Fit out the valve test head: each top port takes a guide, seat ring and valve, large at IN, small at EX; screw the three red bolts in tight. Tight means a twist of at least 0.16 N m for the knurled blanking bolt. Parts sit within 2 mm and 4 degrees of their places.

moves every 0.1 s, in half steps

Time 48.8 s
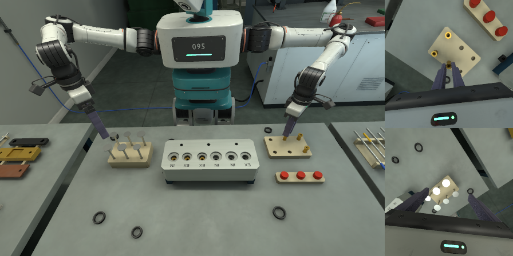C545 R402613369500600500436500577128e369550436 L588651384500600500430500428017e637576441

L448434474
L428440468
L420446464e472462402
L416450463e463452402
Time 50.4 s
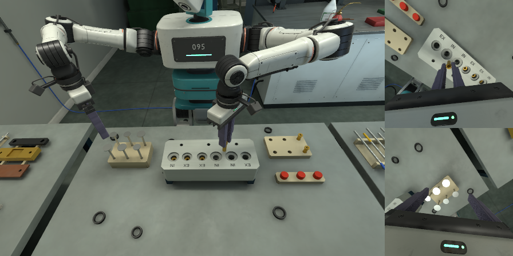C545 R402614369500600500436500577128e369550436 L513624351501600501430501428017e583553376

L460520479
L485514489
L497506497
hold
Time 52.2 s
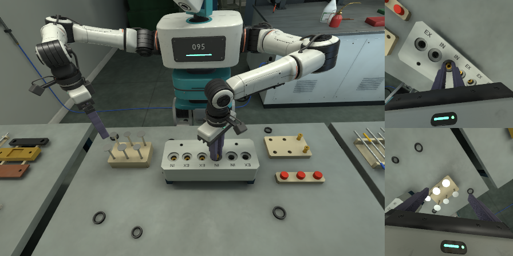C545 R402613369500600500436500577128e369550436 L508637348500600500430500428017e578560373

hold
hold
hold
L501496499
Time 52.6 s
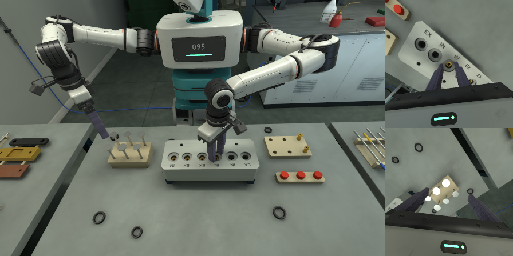C545 R402613369500600500436500577128e369550436 L508637348500600500430500428035e578560373

L506480500
L517466504
L552474510
L585492518
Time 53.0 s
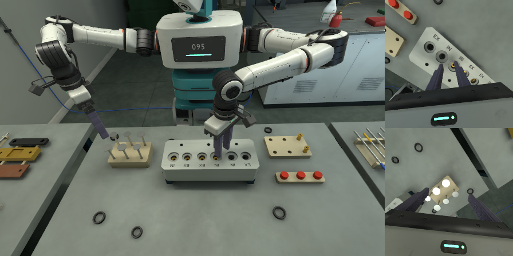C545 R402614369500600500436500577128e369550436 L516632349500600500430500428035e583558375

L602504519e591498539
L605506519
L604504520
L605506522
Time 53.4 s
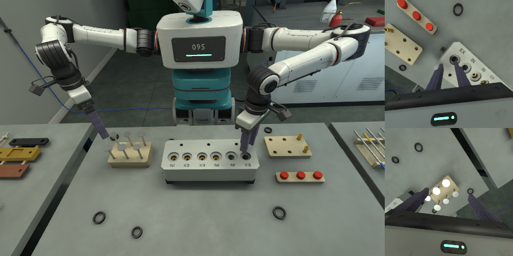C545 R402613369500600500436500577128e369550436 L539633354499600500430499428035e604559386

L605508522
L604510520
L604514520e565516570
L604520520e561520574
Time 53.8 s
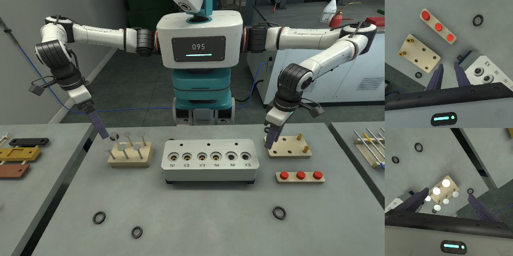C545 R402613369500600500436500577128e369550436 L562636358499600500430499428035e621563401

L601524520e555526577
L601526520e545528575
L601528520
L601526520
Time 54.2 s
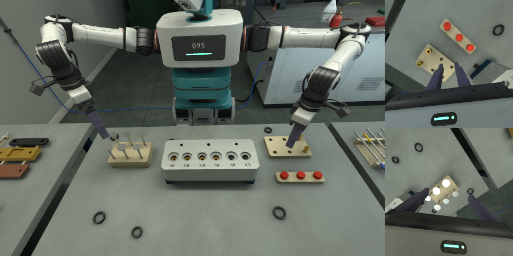C545 R402614369500600500436500577128e369550436 L584642363499600500430499428035e631569418

L601526520
L594526518
L569530514
L541532507
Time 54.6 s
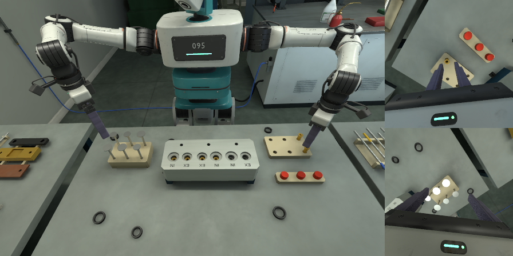C545 R403613369500600500436500577128e369550436 L601648366499600500430500428035e636573432

L517520501
L504506502
hold
hold
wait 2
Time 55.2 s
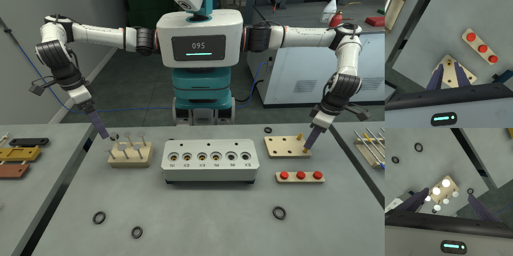C545 R402613369500600500436500577128e369550436 L603650367500600500430500428035e636574433

L499500499
hold
L499500499
hold
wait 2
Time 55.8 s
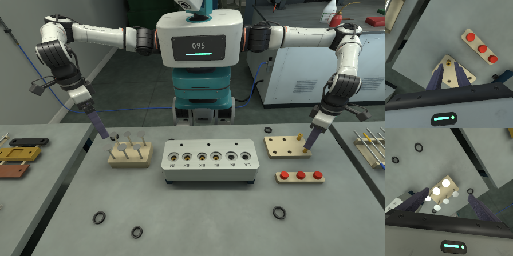C545 R402613369500600500436500577128e369550436 L602650366500600500430500428035e636574433

L500512500
L500524500
L501528499
L500526500
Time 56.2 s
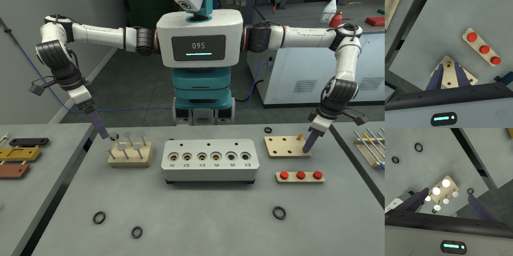C545 R402613369500600500436500577128e369550436 L602654366500600500430500428035e636574432

hold
L501504501
hold
hold
L500500500500500500465
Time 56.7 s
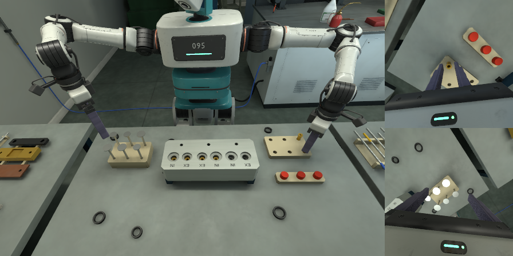C545 R402613369500600500436500577128e369550436 L603655366500600500430500428035e636574432

hold
hold
hold
hold
hold
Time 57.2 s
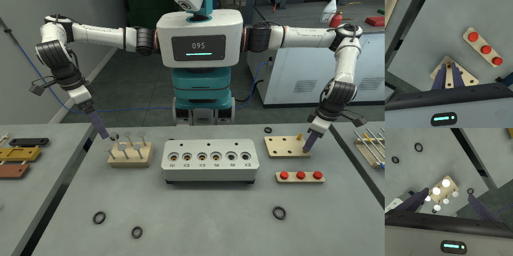C545 R402613369500600500436500577128e369550436 L603655366500600500430500428017e636574432

L499496499
L499478499
L493456498
L462444491
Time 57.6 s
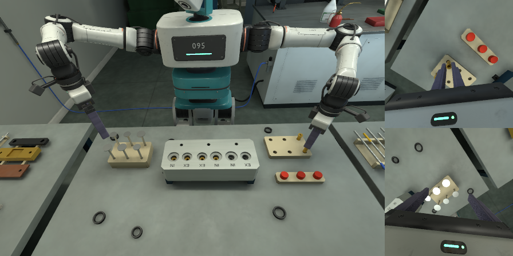C545 R403613369500600500436500577128e369550436 L601649366500600500430500428017e636574433

L429444483
L409448479
L402452477e473468428
L401454479
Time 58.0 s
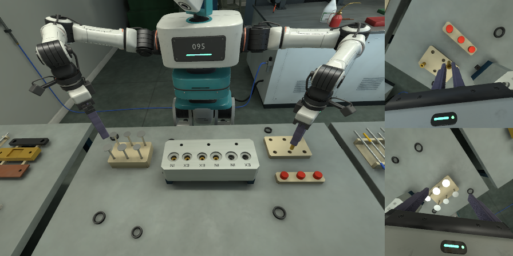C545 R402614369500600500436500577128e369550436 L581638361501600500430500428017e632569419

L402452477
L402456477
L401458476
L398460476
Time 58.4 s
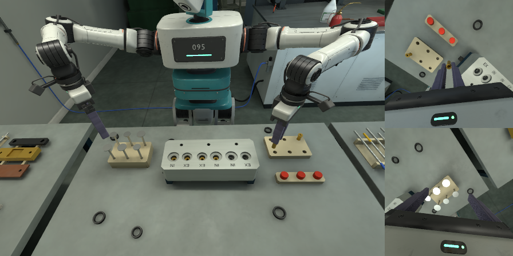C545 R402613369500600500436500577128e369550436 L559628356501600500430501428017e621562402

L398466476
L398476476e427468436
L395486476e419472439
L392494475e414482443
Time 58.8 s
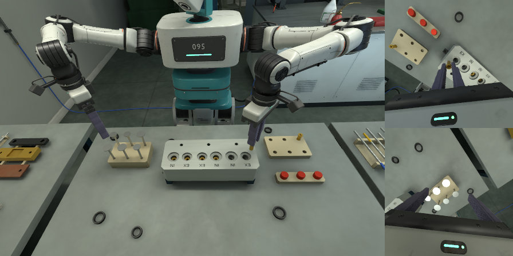C545 R402613369500600500436500577128e369550436 L536623351501600501430501428017e605555387

L396502477e415492450
L425510482e437500465
L454518487e464506481
L481514493
